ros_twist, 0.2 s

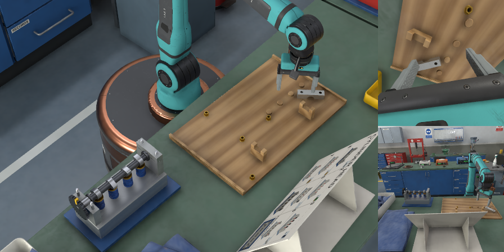R 578 -191 95, 0 -1 -100, -95 -32 1, 96. Camera 888 -1549 1533, -29 57 -77, 90 43 -2

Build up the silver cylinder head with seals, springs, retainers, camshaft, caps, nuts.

twist: {linear: {x: 0.095, y: 0.137, z: -0.049}, angular: {x: 0.03, y: 0.00, z: 0.06}}
gripper: {position: 0.096}
